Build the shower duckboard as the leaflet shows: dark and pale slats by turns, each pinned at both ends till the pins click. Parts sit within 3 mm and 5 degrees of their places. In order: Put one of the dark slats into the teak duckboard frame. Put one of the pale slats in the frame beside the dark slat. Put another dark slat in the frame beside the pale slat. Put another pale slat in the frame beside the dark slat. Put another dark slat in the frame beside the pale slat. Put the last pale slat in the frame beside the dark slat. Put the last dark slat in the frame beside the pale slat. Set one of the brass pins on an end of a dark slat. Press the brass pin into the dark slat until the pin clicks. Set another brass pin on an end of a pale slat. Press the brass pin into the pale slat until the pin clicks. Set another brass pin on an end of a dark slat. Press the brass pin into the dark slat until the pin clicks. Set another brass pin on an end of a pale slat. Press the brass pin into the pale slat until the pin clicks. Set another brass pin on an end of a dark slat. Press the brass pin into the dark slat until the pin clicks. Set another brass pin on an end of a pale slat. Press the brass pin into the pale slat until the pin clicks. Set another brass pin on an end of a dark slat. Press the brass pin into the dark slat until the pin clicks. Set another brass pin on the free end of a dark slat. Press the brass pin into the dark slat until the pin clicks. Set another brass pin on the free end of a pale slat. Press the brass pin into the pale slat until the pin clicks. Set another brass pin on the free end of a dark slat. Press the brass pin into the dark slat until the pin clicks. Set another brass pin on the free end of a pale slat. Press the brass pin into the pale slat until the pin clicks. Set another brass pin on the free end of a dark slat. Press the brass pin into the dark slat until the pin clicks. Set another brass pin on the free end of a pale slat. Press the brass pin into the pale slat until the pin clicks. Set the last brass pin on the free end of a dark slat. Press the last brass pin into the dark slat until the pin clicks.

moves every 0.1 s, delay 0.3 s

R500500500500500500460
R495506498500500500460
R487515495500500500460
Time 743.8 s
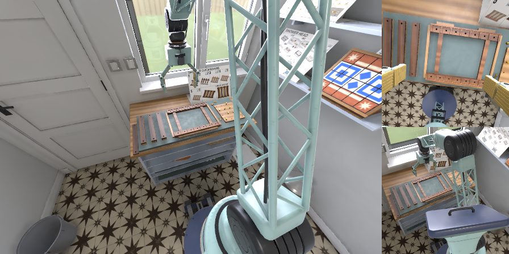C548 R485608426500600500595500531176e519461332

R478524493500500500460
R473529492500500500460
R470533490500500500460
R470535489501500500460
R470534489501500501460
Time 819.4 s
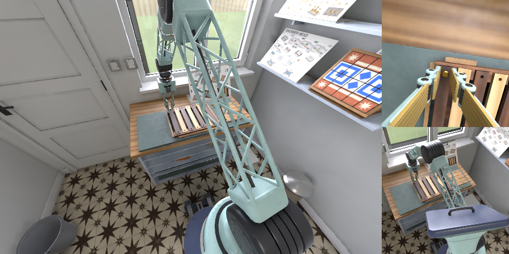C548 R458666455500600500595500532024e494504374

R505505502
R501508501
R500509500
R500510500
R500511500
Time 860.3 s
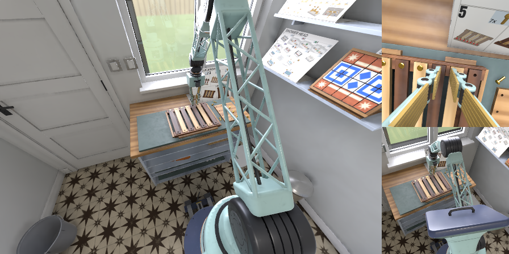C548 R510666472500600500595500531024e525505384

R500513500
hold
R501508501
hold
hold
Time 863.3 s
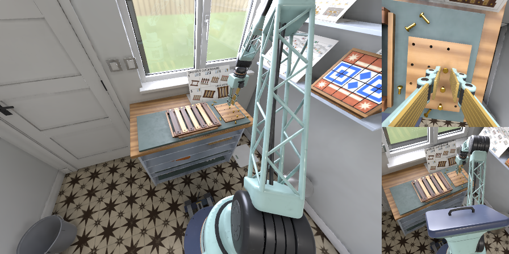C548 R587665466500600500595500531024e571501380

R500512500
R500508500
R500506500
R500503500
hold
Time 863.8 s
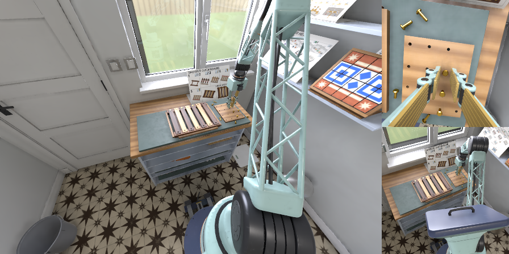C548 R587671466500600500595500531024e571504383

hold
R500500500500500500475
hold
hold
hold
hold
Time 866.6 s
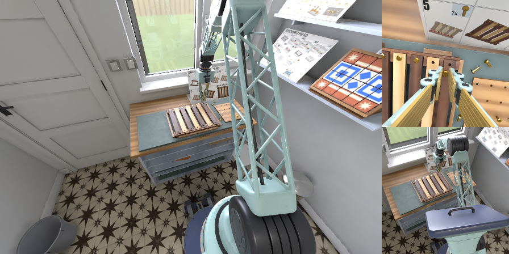C548 R528658474501600499595499531014e535501382

hold
hold
hold
hold
R500503497
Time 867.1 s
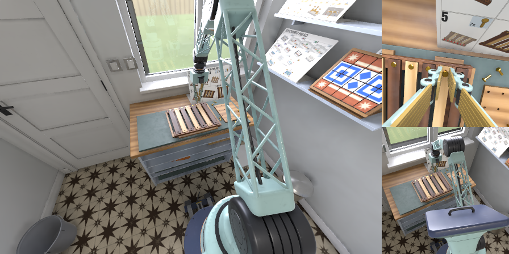C548 R517661476500600500595500531014e529504383

R501507495501500499500
R501508497
R500506499
R500506500
R500507500
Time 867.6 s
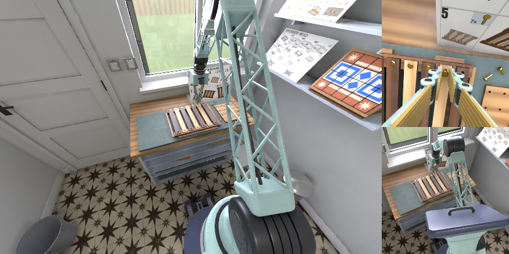C548 R517663475500600501595499531014e529504383

R501507500
R501506500
R500503500
hold
hold
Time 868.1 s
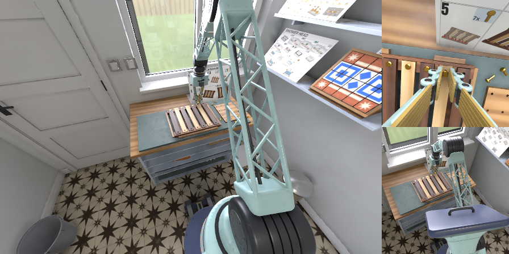C548 R517666474501600501595499531014e529505384

R500501500500500500510
hold
hold
hold
R501496501
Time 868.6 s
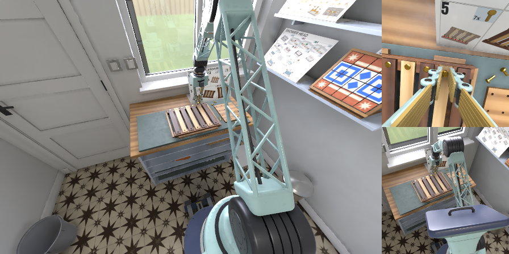C548 R517666474501600501595499531014e529505385

R503490502
R507489502
R512494503
R511501504
R505506502
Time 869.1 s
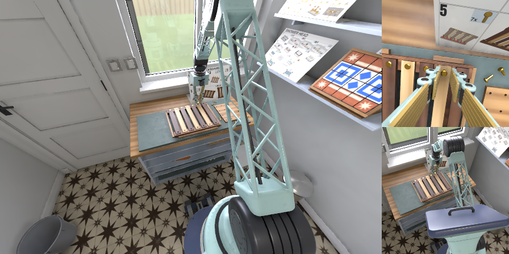C548 R518664475501600501595499531024e529505384

R501509500
R500509500
R500510499
R500511499
R500512499
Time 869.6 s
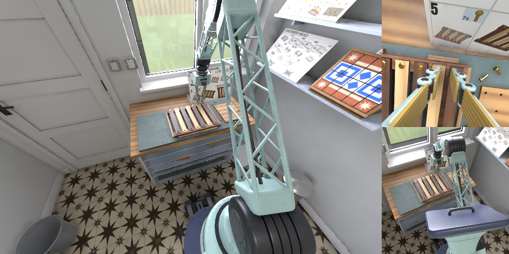C548 R522665476500600501595499531024e532505385

R500515500
R501513500
hold
hold
hold
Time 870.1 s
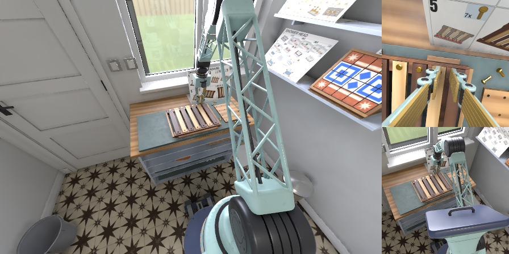C548 R522669476500600501595500531024e532507386

R504494498
R510482496
R525477491
R539483487
R548493484
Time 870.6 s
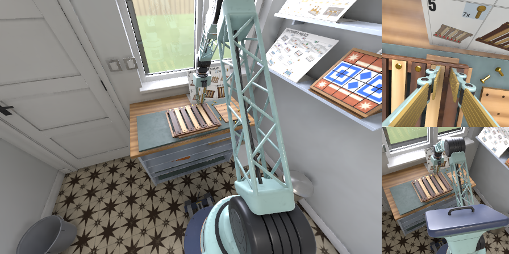C548 R523667475500600501595500531024e532507386

R550497484499500500500
R550500484
R550500483
R550500482
R550500483
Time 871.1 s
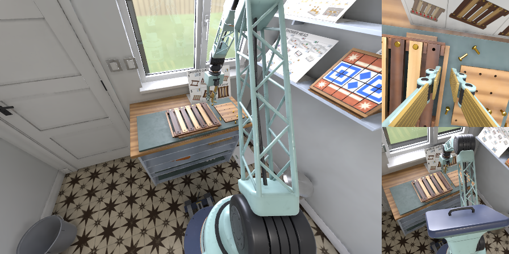C548 R546661468500600502595500531024e545497380

R550500483498500499500
R550499484
R548501484499500499500
R543503485
R532508489
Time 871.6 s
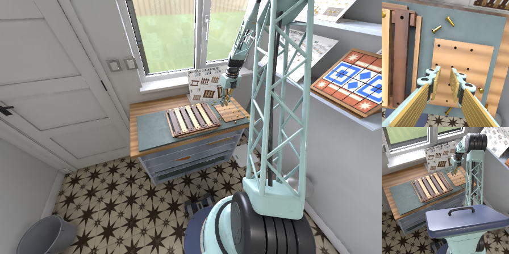C548 R574661458499600501595500531024e561493375

R520512494
R509509497
hold
hold
hold
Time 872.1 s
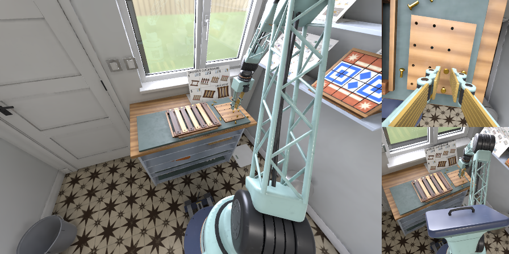C548 R592665452499600500595501531024e574493373

R500507500
R500513500
R500516500
R500512500
R500509500
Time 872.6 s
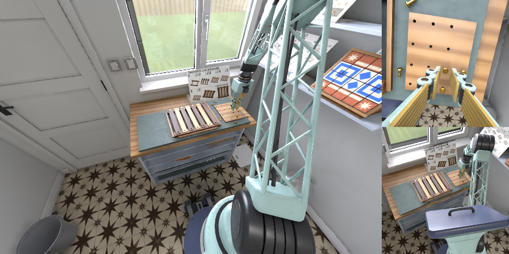C548 R592667452500600500595500531024e574494374

R500506500
R500503500
hold
hold
R500500500500500500475
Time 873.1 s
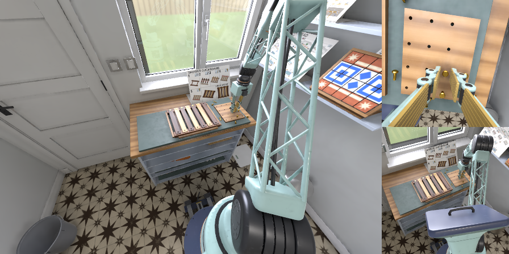C548 R592672452500600500595500531024e575498377

hold
hold
hold
hold
hold
hold
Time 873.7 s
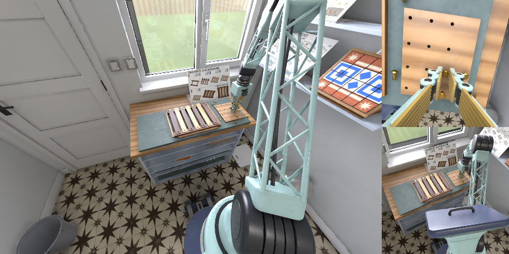C548 R592672452500600500595500531014e575498377

hold
R500493500
R499486500
R496477501
R491473504
R478475510
R465483515
R458494519
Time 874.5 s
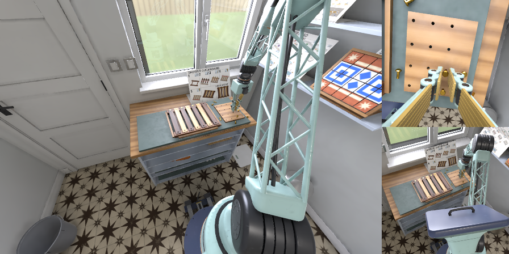C548 R591666452500600501595500531014e574495374

R455499520
R455501520
R455500519
R455500519
R455501519
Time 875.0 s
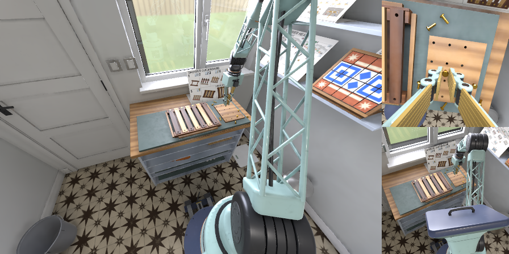C548 R573658461501600499595499531014e561493375

R455501520
R455500519
R458500518
R463502516
R471505513
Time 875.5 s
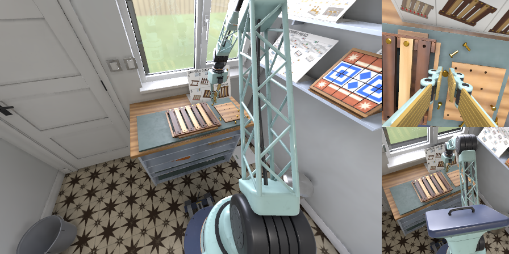C548 R550659470501600499595499531014e547499381

R480507509
R490506504
hold
hold
R501500500
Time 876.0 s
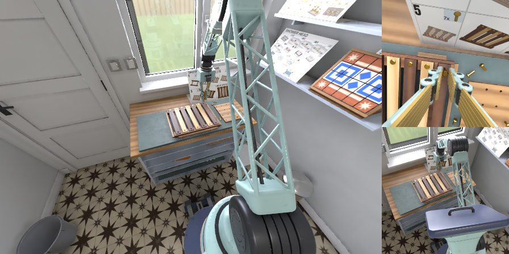C548 R529660479501600499595499531014e536505385

hold
hold
R501503498
R502506496
R502507497
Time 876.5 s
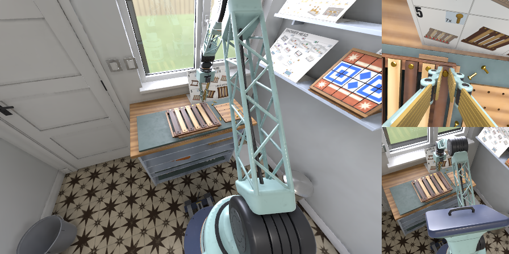C548 R529661480500600500595500531014e536505385

R501506498
R500507499
R500507500
R500507500
R500506500
